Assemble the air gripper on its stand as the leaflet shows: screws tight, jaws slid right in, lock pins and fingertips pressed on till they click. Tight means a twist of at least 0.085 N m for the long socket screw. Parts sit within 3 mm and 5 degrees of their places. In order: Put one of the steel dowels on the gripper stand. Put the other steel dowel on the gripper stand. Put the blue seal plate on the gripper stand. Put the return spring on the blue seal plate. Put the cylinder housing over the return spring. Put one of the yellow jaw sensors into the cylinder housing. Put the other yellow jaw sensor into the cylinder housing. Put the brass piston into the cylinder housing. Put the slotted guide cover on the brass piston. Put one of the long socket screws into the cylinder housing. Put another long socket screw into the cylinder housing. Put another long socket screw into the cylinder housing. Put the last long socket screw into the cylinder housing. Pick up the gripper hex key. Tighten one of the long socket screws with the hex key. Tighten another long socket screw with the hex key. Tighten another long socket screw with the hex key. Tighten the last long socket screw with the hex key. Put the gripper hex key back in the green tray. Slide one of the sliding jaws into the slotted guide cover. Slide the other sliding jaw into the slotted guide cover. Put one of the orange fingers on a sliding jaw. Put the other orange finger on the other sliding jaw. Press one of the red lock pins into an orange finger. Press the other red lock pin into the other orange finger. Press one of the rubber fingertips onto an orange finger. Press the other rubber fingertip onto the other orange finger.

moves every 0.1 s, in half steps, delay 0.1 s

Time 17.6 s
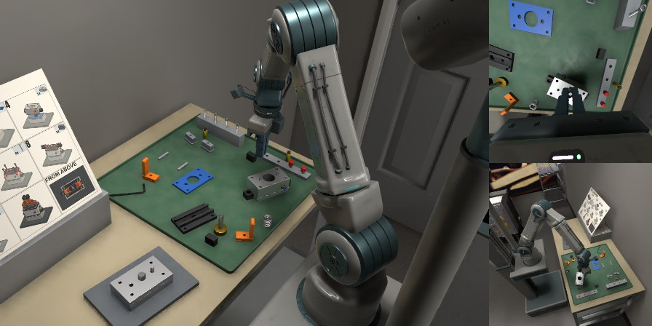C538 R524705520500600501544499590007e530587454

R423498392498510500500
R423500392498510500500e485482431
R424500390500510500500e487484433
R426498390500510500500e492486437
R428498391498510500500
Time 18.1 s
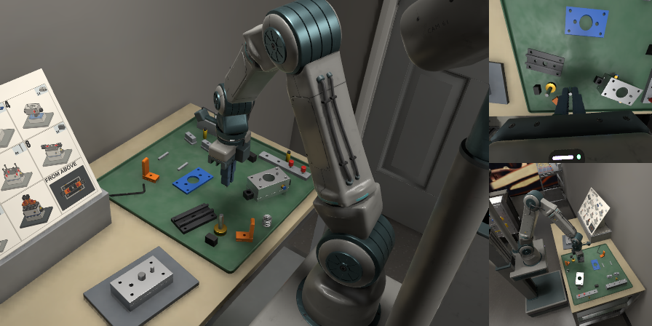C538 R503705490500600501552499585007e527581434

R428500389498510500500
R428500391500510500500
R427500393500510502500
R427502393498510502500
R427500393498510500500
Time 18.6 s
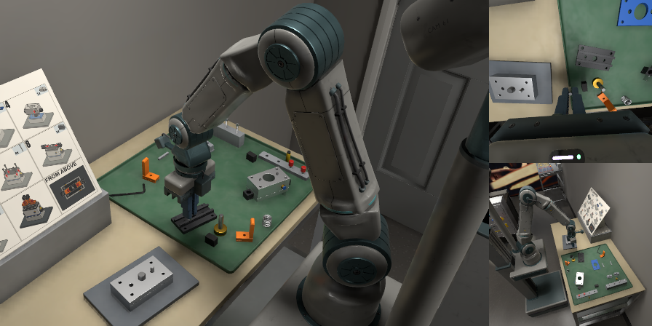C538 R483705460500600501560499580007e525579419

R425498394500510500500
R429500397500510500500e476512448
R435506401498510502500e471516450
R451526424498508502500e462520463
R467542454e457524479
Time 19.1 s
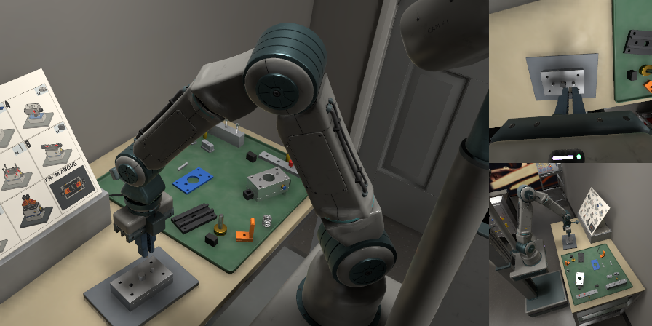C538 R464705431500600500568499574007e519582406

R483544479500502500500e465522491
R494534494e476516498
R500518500
hold
hold
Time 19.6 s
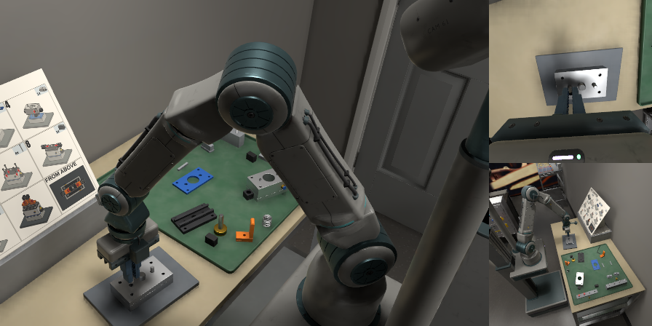C538 R459714425500600500569499572007e510587403

hold
R498502498
R496506496
hold
hold
R500500500
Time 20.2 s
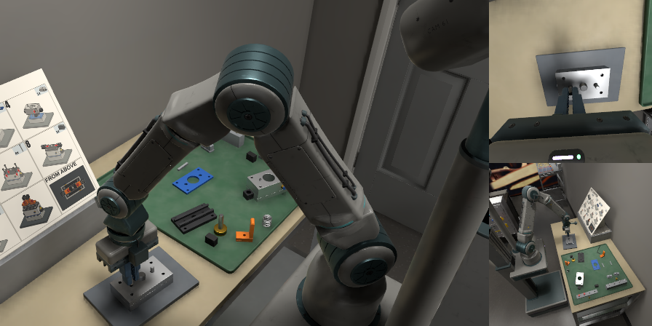C538 R459715424501600500569499572007e510588403

hold
hold
R500504500
R500508500
R500510502498500500500
R500510502
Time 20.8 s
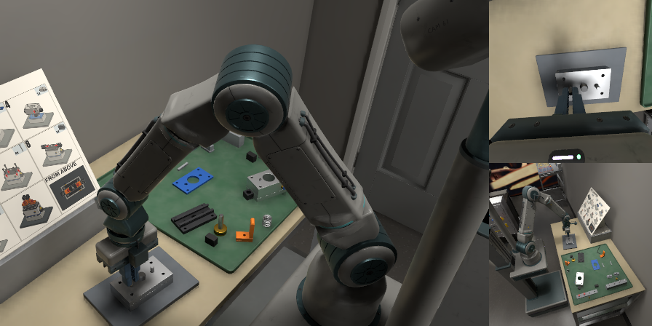C538 R459716424500600500569499572007e509588403

R500510500
R500510498
R500510498
R500510500
hold
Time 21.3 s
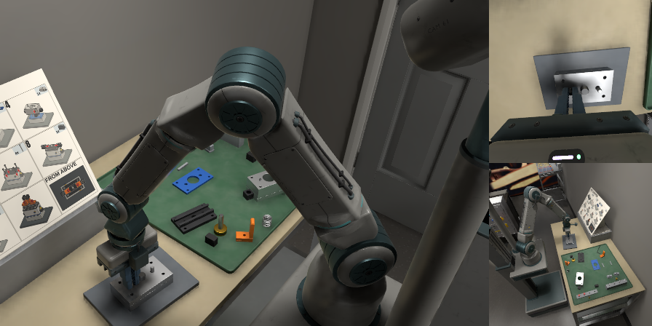C538 R459719424501600500569500572007e507589404

hold
R500500500
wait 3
R500500500500500500514
R500500500500500500507
hold
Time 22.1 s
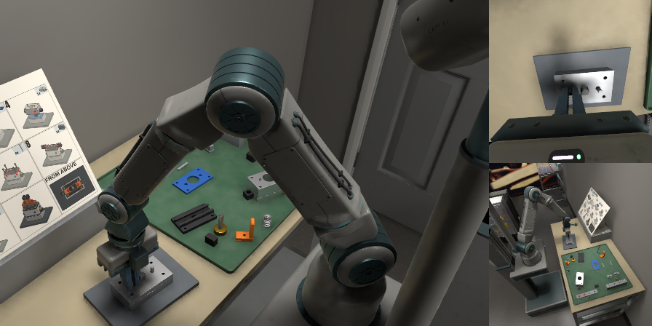C538 R459719424501600500569500572018e507589404

hold
R500494500
R498480500
R501464508500496502500
R510450529500486500500
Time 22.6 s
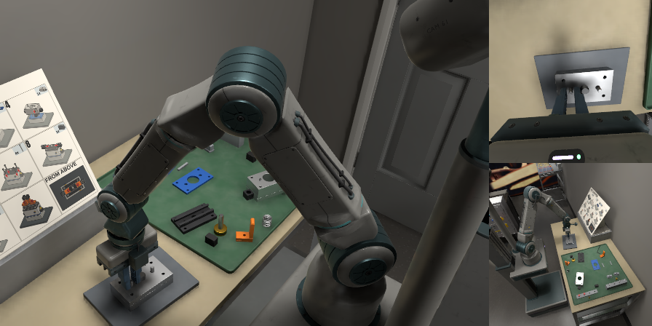C538 R458717424500600500569500572014e508589404

R516450557500472500540
R520470592500456500540
R524492616500446500540
R527504624500442500522
R529504622500440500500
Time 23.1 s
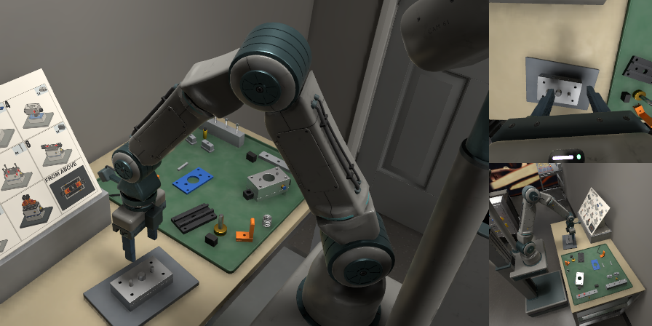C538 R463708443500600499544501590062e515584415

R531500623502440500500
R531498625502440500500
R533498623500440500500
R533500623500440500500e507518569
R529500622502440500500e505520569
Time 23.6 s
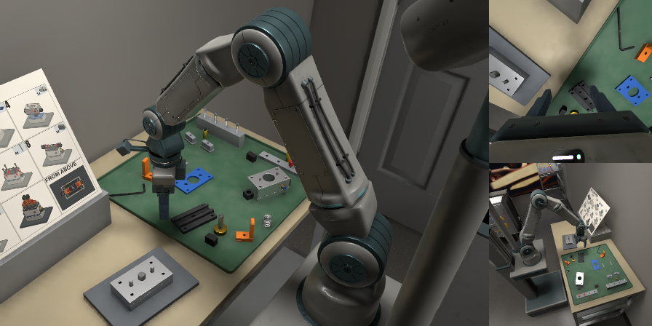C538 R471708476500600499488501599074e517587435

R528500620500440500500e509524573
R528498620500442502500
R530502614500444502500
R529514602502452500500
R522532580502464500500
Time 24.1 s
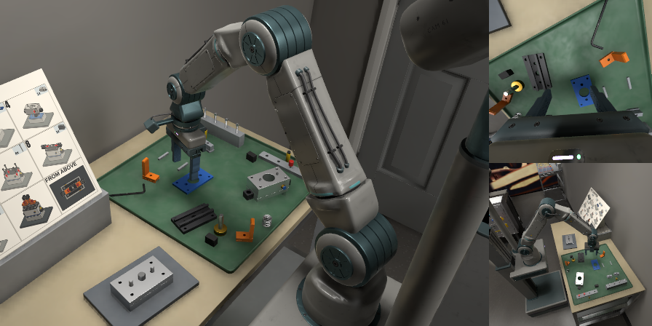C538 R479708509500600499438501578074e520594455

R511552545502480500500
R503556516500492500500
R500546502500498500500
R498530498
hold
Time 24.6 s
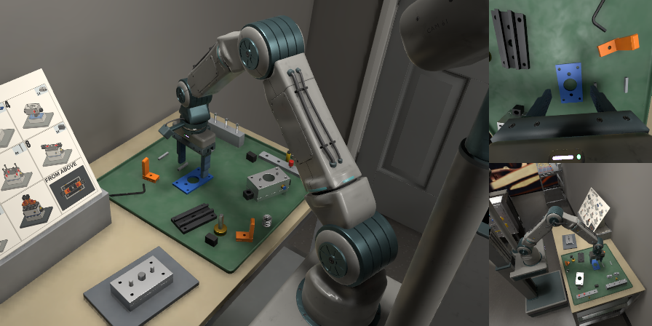C538 R482720521500600499425501566074e519603467

hold
R500500500
hold
R500504500
R502512500
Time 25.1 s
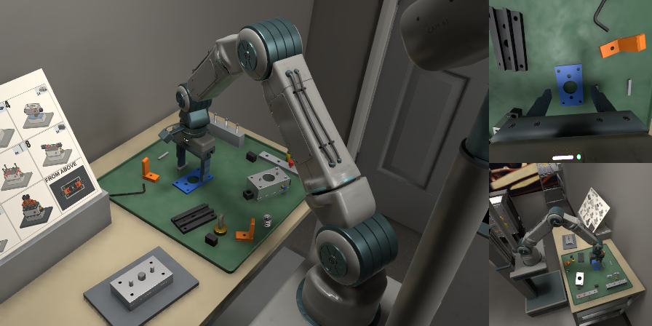C538 R482722520500600499425500566074e518603467

R502522500500498500500
R502528502
R502526502
R502522500
R500514498
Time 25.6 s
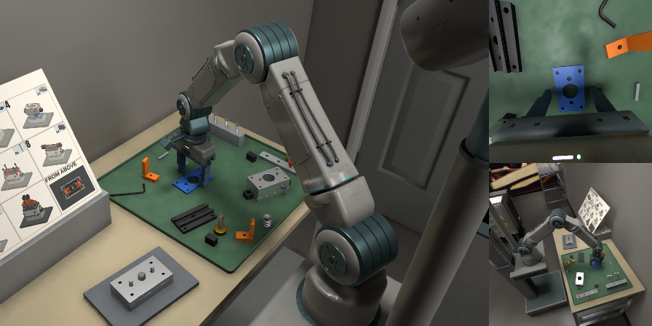C538 R483728521500600499424501565074e517606470

hold
R500502500
R500500500502500500460
R500500500502500500460
R500500500500500500460
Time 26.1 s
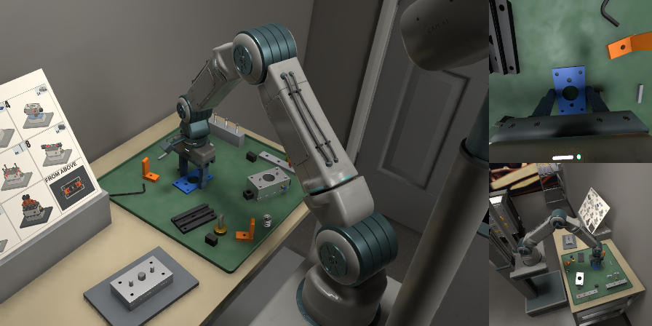C538 R482730520500600500424500565055e517607470

R502500500498500500490
R500500500500500500490
R500500500500500500490
hold
hold
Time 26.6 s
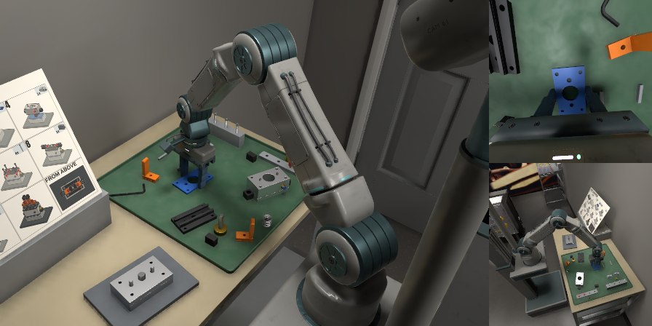C538 R483730520500600500424500565055e517607470

hold
hold
R500480500
R500456498
R499422492
R497404480e520446449
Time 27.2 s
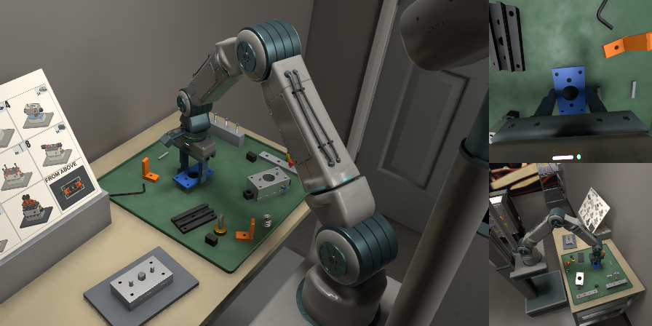C538 R483723520500600500424500565055e518605468

R488424439
R477460396500502500500
R475482378
R475490376498502500500
R475494376498502500500
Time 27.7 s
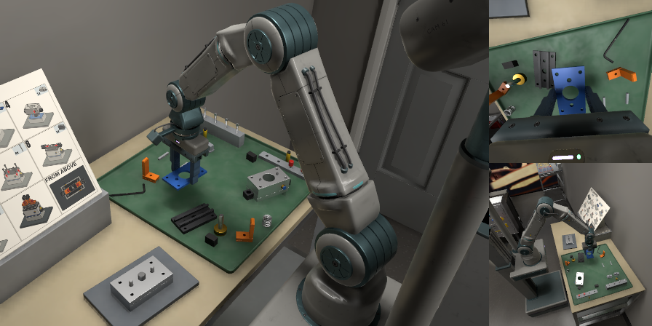C538 R478709497500600500425499566055e521591451

R473498372
R473496370500502500500
R471494370
R471496372498502500500
R473498372498504498500
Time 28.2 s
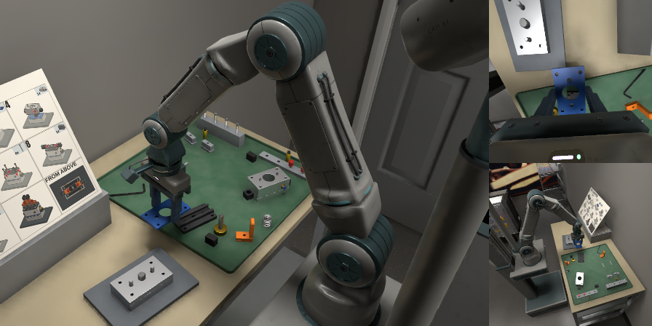C538 R470708462499600500426499567055e522584434

R473496376
R474498382
R479510402e485502457
R485526429498502502500
R491532461
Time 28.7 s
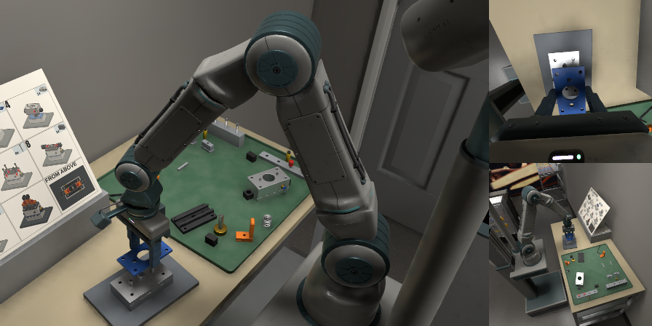C538 R464709432500600500427500569055e519582420

R497528486
R500516498500500500500
hold
hold
hold
R500504502
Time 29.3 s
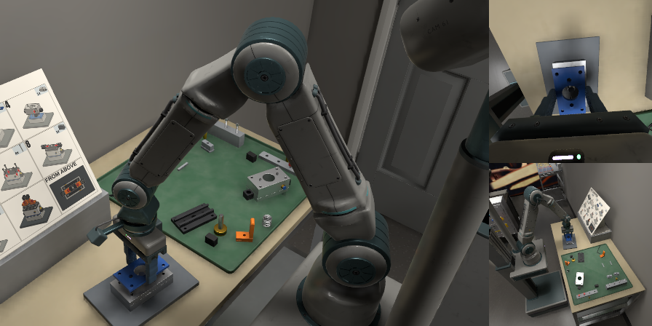C538 R463714428500600500428500569055e515584419

R500508502
R500510502
R500510502
R500510500
R500510500
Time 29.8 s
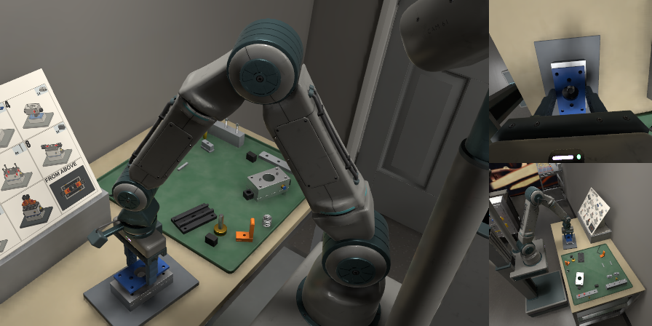C538 R463716429500600500428500569055e513585419

R500512500
R500512500
R500510500
R500508500
hold
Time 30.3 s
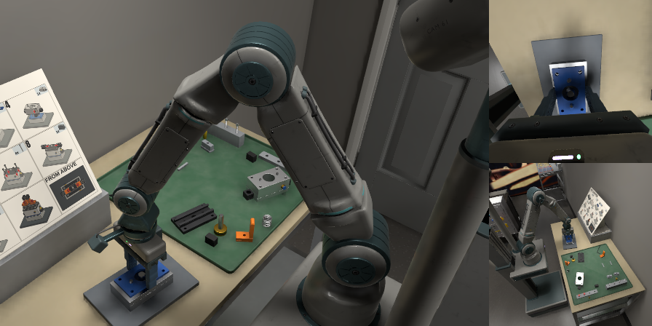C538 R463719429500600500428500569055e511587420

hold
hold
R500502500500500500515
R500502500500500500507
hold
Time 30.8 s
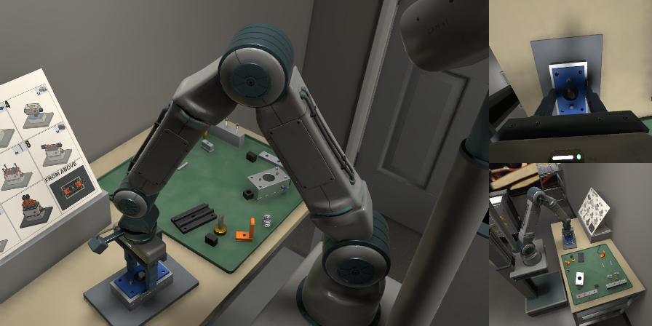C538 R463720429500600500428500569063e511587420

hold
R502498500
R502484500
R504466502500502500500
R517444513500510500500
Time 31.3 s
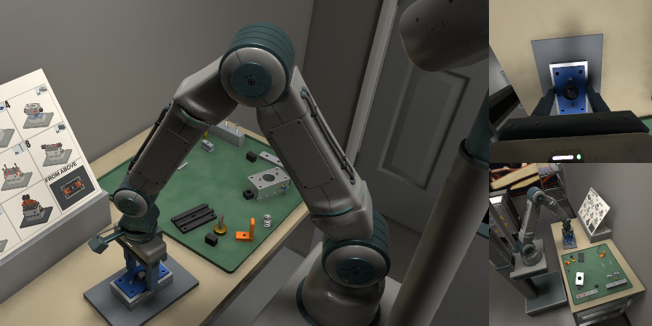C538 R463719429500600500428500569062e512586420

R538434529500522500476
R567454549500538500500
R588484566500552500500
R595498577500558498500
R595498581500558498500
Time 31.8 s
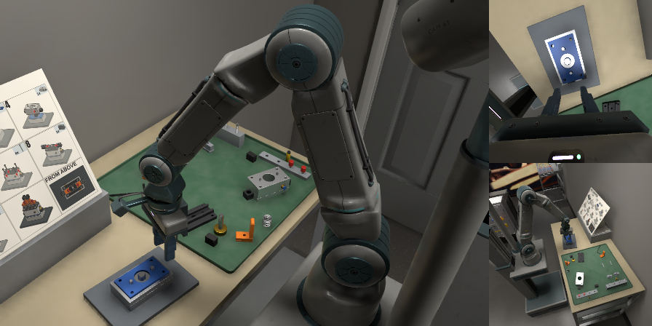C538 R477707439499600500449500586038e528578420

R593498579500558500500
R593498579500558500500
R593498579500558498500
R595500579500558498500
R595502581500560498500
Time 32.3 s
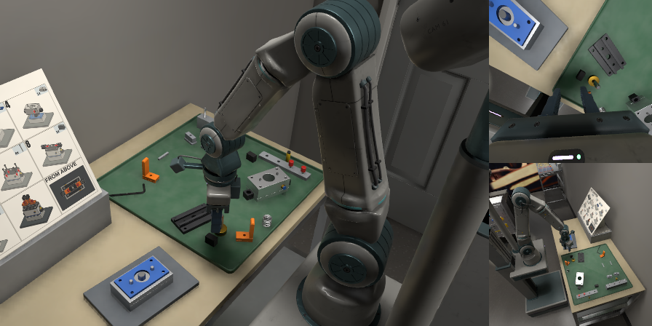C538 R502706461500600500503500600038e539576425

R595502581502558498500
R589504574502554498500
R578512566500548500500
R555534546500536500500
R534550526502522498500
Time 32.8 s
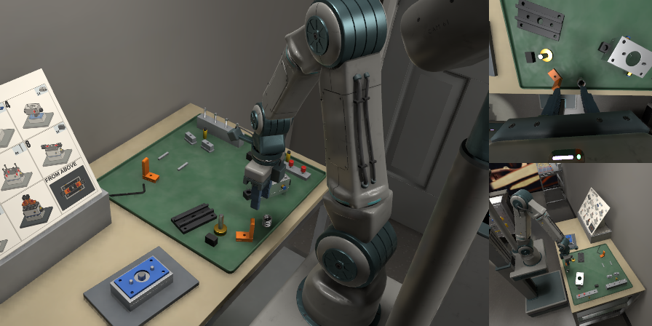C538 R526708481499600499552501585038e542576433

R515546509e469520542
R504532500e476514526
R500516498500500500500
hold
hold
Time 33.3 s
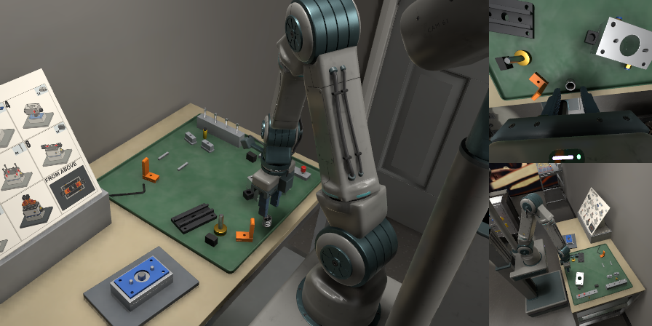C538 R531717484500600500561500579038e536581443

R500514502
R500530502
R502536502
R502534500
R500530498
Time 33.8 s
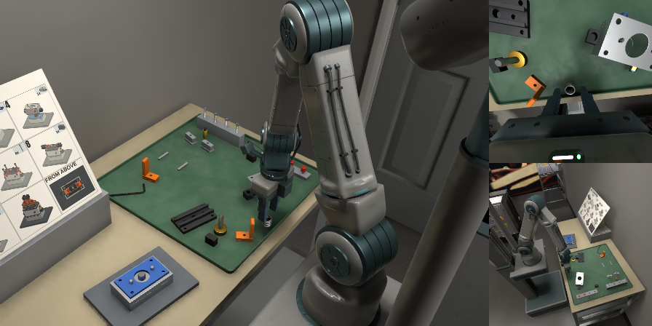C538 R531723485500600500561500580038e534584448

R500524498
R500512500
hold
R500500500
R500500500500500500462
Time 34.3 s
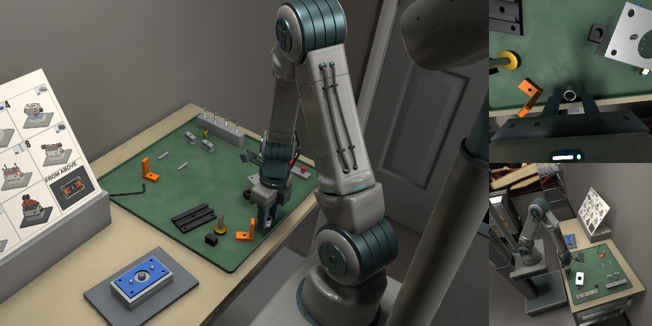C538 R531728484500600500561500580038e533586453

hold
hold
hold
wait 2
R500480500
R500456500
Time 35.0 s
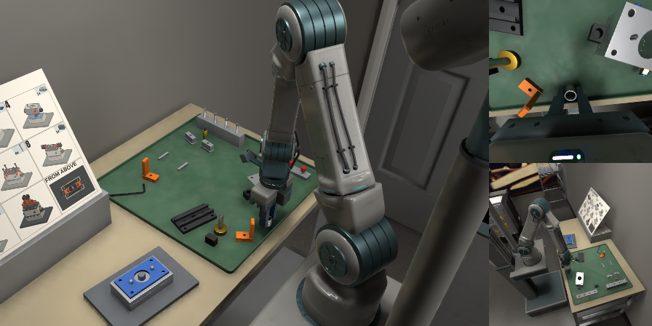C538 R531728484500600500561500580023e533586453

R500424496
R493404489500496500500
R466416470500490500500
R436444447500482500500
R415474430500476498500
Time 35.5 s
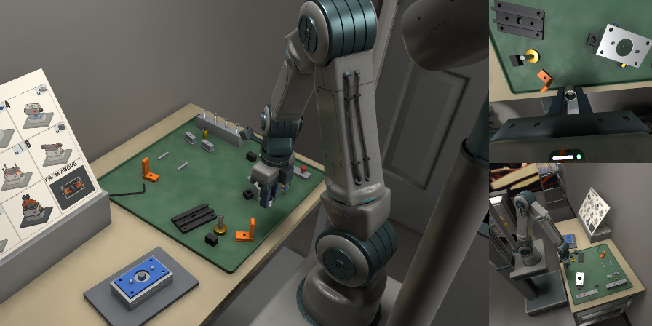C538 R528709481499600500558500582023e540577433

R405492421498472500500
R401498419498472500500
R399500421500472500500
R397502421500472502500
R395502420498472502500
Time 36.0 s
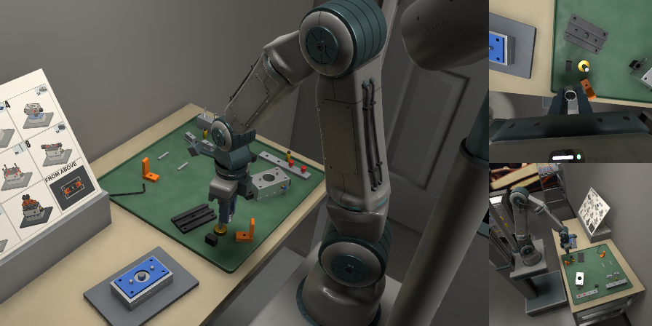C538 R503705461501600501536499593023e539575423

R397500419498472502500
R399496419498472502500
R401496421500472500500
R405502427500474500500e448520472
R424520440498478502500e445524478
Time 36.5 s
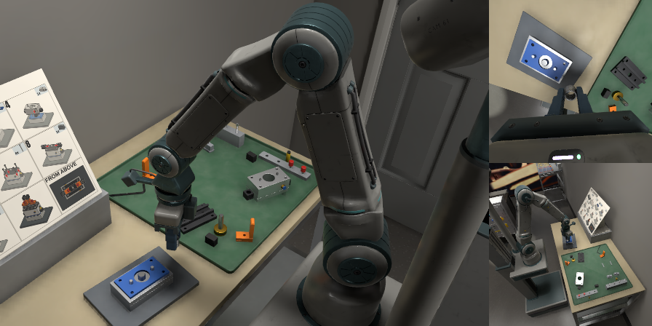C538 R476705439501600501510499599023e527578417

R449534458498484502500
R473536478
R489528491
R498516500
hold
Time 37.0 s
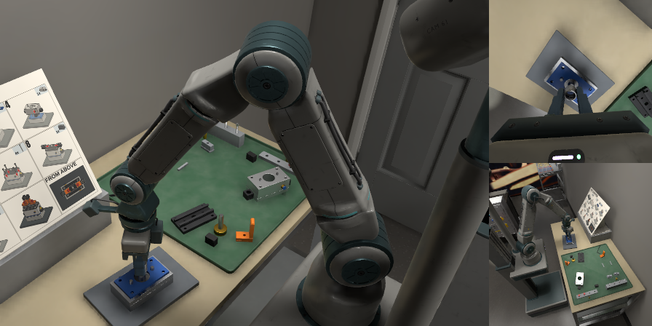C538 R463712429500600500498500600023e515584413

R502500500
hold
R500500500
R500504500
R500508500502498500500
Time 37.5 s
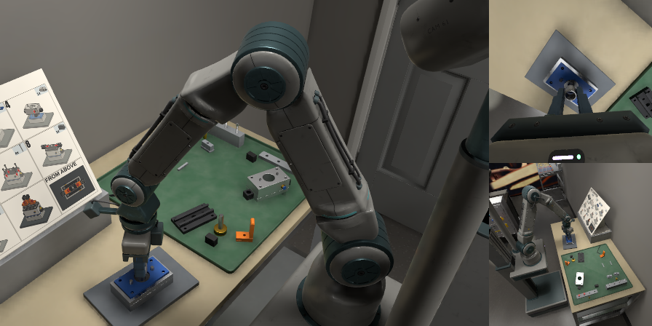C538 R463713429500600500498500600023e515584414

R500510502
R500510502500500500500
R500510500
R500510500
R500510500
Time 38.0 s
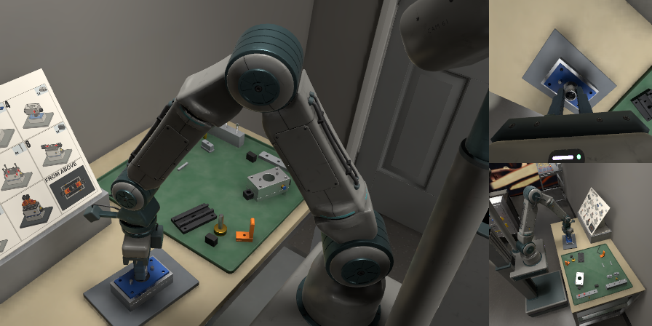C538 R463715429500600500498500600023e513585414

R500510500
R500510500
R500508500
R502506500
hold
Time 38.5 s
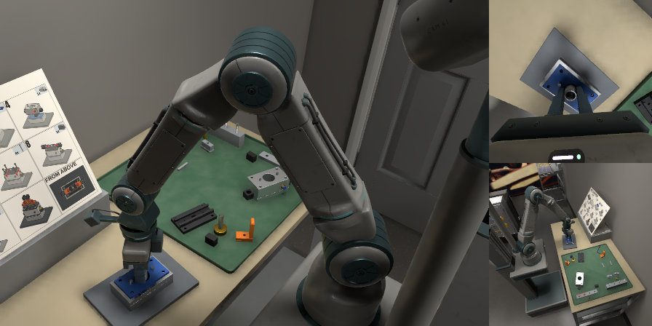C538 R463718429500600500498500600023e511586414

hold
R500500500
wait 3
R500500500500500500514
R500500500500500500507
hold
hold
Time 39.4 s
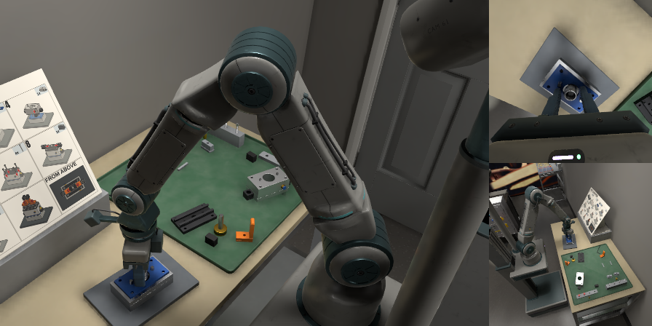C538 R463718429500600500498500600035e511586414

R500494500
R500480500
R506462504
R515444517500496500500
R531442538500492500540
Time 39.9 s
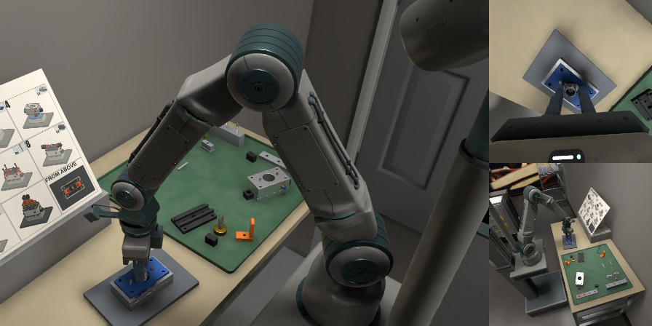C538 R463714429500600500498500600030e515584414

R555464570500488500540
R576488594500484498530
R581498602500482498500
R581496602500482500500
R583494602500482500500
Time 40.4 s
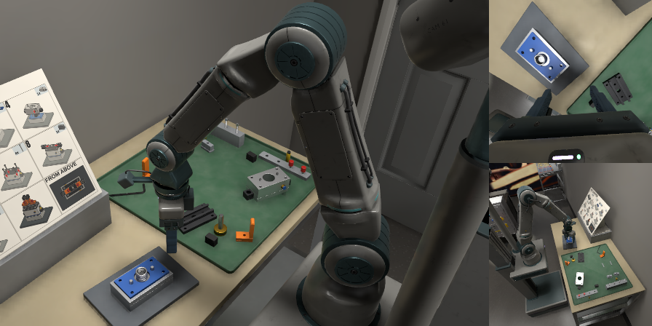C538 R479705449500600500485500599074e528578421

R585492600500482500500
R583494598500482500500
R581494598502482498500
R579496600502482498500
R579496602500482500500
